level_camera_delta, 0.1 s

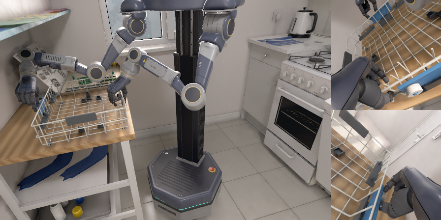R -595 404 781, -1 98 -18, 31 -17 -94, 10, tips 15 29 124, 16 64 126, 7 44 67, -10 42 61, -22 40 55. L -242 432 836, 0 100 0, 95 0 33, 10, tips 15 -29 124, 15 -64 125, 6 -43 75, -10 -40 66, -21 -39 59. Base. Camera 1328, -3 50 87, 100 6 0

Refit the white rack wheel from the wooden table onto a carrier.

R500500500500500500501t500499500i500501500m500500500r500500500l500500500 L500500500t500500500i500500500m500499501r500500500l500500500 B500500500
